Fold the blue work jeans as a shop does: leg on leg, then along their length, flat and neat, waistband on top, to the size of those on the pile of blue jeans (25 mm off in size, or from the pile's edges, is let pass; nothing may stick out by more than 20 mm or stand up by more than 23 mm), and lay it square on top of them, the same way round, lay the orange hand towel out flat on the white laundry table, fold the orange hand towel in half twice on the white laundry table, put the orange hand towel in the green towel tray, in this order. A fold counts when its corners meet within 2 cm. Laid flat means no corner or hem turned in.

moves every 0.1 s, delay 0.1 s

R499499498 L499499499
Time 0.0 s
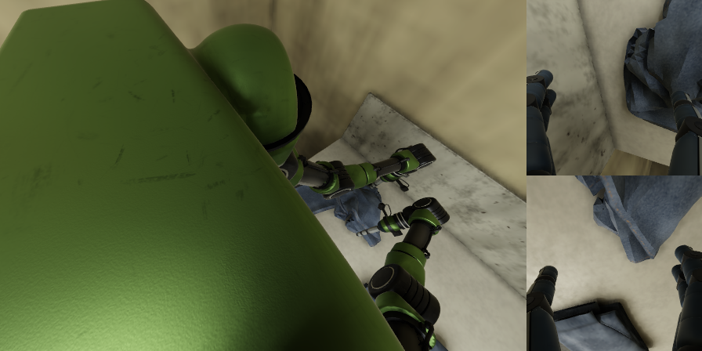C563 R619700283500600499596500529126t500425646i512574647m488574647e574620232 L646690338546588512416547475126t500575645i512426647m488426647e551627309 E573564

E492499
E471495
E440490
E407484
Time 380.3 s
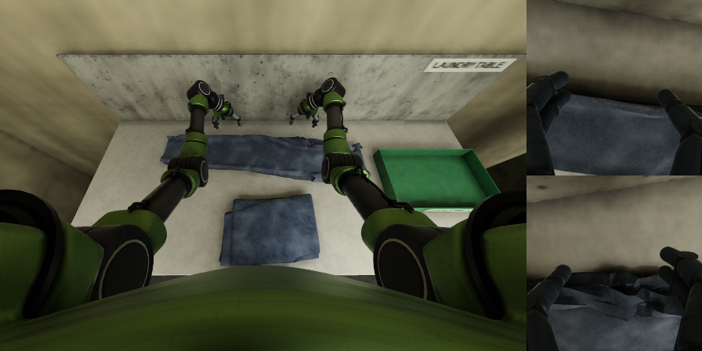C563 R548669413500599516600500496099t500441646i512558647m488557647e558619316 L451672413501598518600498504099t500559646i512443647m488443647e437621316 E500563

R510498485501502501500 L521496487501501501500
R513497481501503500500 L530496482501502501500
R517496476501504500500 L539494478501503501500
R521496471501505501500 L545494474501503501500
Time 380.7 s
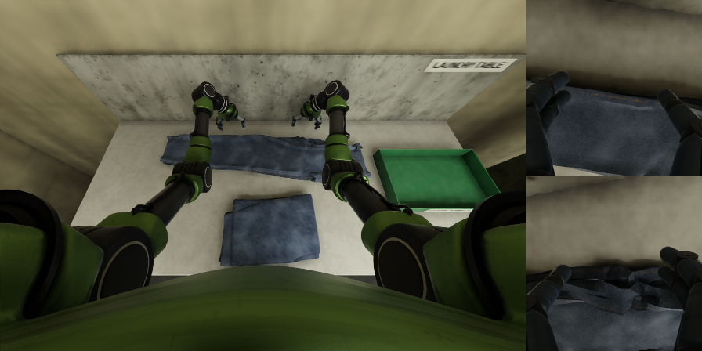C563 R551668409500598518600501493099t500441646i512558647m488557647e559623312 L458671409500598519600499502099t500559646i512443647m488443647e440624313 E500563

R523496469501505501500 L549492472501503500500
R523496468501505501500 L550492471501503500500
R523495468501505501500 L551492470501503500500
R523495467501505501500 L551493470501503501500
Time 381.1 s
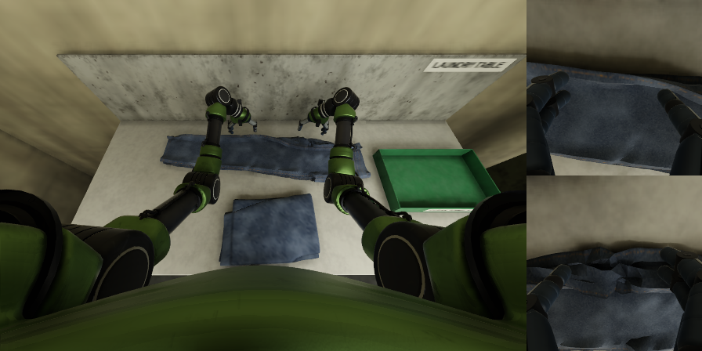C563 R558667400500598519599502488099t500441646i512558647m488557647e561631304 L473669400500598520600500499099t500559646i512443647m488443647e446630306 E500563

R523496466501505501500 L551494470501503501500
R522498466501504501500 L551496470
R521500466 L551500471
R519503465 L552503472
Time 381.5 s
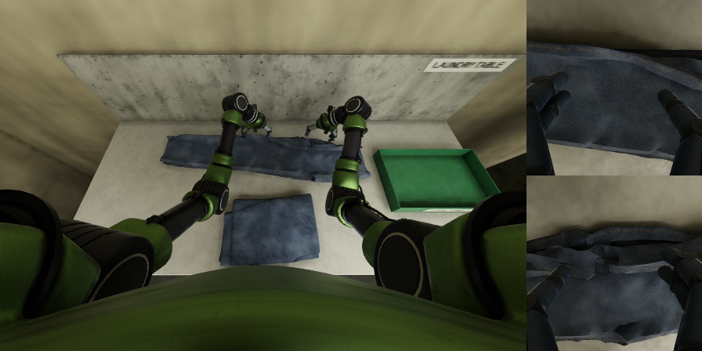C563 R566666389500598521598504482099t500441646i512558647m488557647e563637294 L490667391500598522600501496099t500559646i512443647m488443647e453634300 E500563

R519505465 L552506472
R517506465 L553508471
R517506465 L553508471
R516507465 L553508471
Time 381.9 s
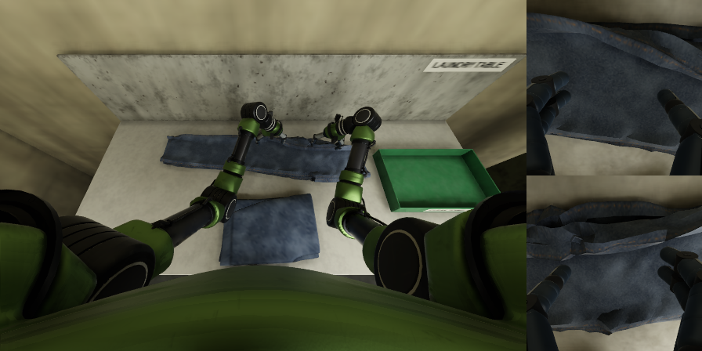C563 R572668378500598521598504482099t500441646i512558647m488557647e563642285 L507669382500598521600501496099t500559646i512443647m488443647e459637295 E500563

R517509466 L551510472
R516513468 L548515474
R511521475 L535523479
R505527484 L522529486
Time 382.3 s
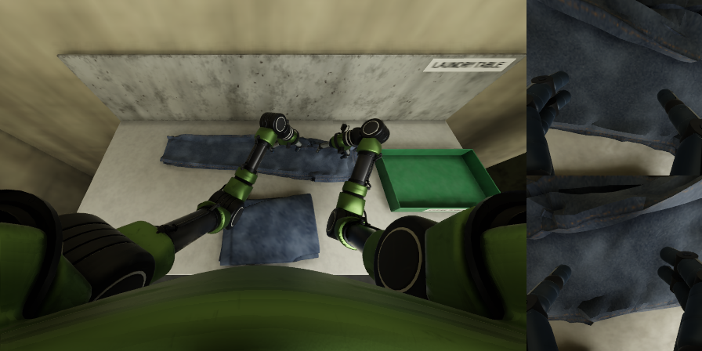C563 R577672367500598521598504482099t500441646i512558647m488557647e563646277 L524674373500598521600501496099t500559646i512443647m488443647e464638290 E500563

R500528491 L510529491
R499524496 L504524495
R499515497 L501515497
hold
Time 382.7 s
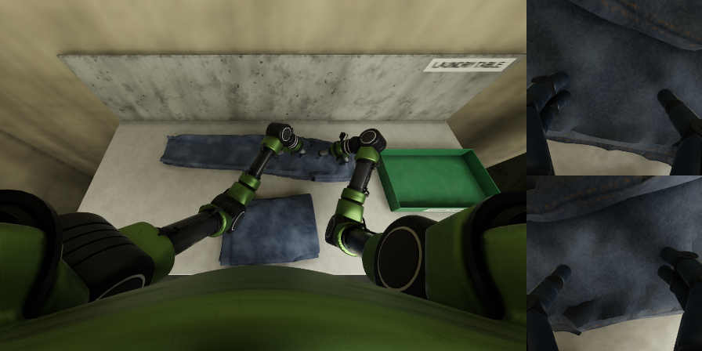C563 R578680365500598520598504482099t500441646i512558647m488557647e562647272 L528683370500598521600501496099t500559646i512443647m488443647e466639288 E500563

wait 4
R499499500
L498499499
R499499500
L498499499
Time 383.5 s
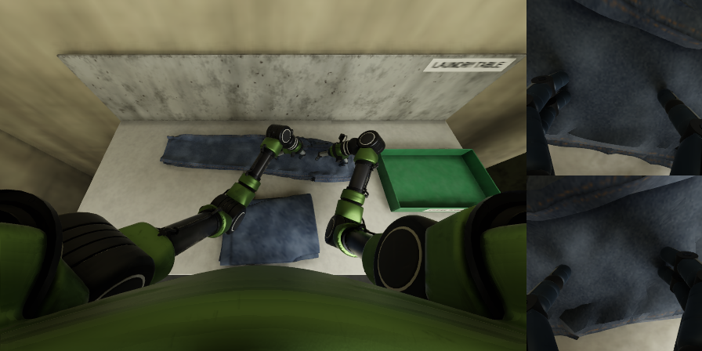C563 R578682364500598520598504482099t500441646i512558647m488557647e562647272 L528684370500598521600501496099t500559646i512443647m488443647e465639287 E500563

hold
hold
R499499502 L498499503
R500499506 L498498507
R500499511 L498498512
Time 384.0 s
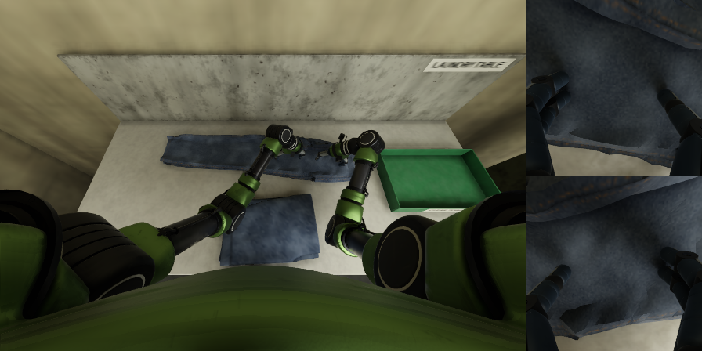C563 R578682365500598520598504482099t500441646i512558647m488557647e562647272 L527684371500598521600501496099t500559646i512443647m488443647e465639287 E500563

R499499515 L499498516
R499499517 L499498519501501500500
R499499518 L499498521
R499499518 L498499521
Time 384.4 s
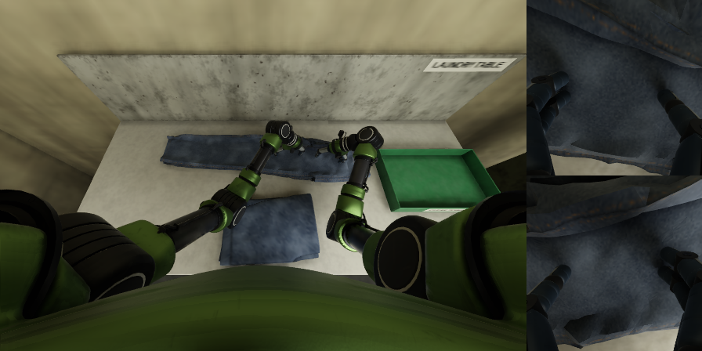C563 R578682370500598520598504482099t500441646i512558647m488557647e563646276 L527683376500598522600501495099t500559646i512443647m488443647e467637291 E500563

R499499518500500499500 L498499522
R499498518 L499499521500500499500
R499498518 L499498521
R500499518 L499498521
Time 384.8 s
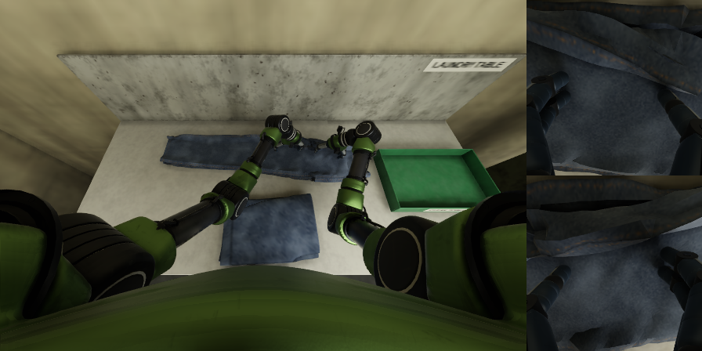C563 R578682376500598520598503482099t500441646i512558647m488557647e564644281 L527683383500598522600501495099t500559646i512443647m488443647e468632297 E500563

R501498519 L499498521
R501499519 L499498521
R502498520 L499499520
R502499519 L499499520
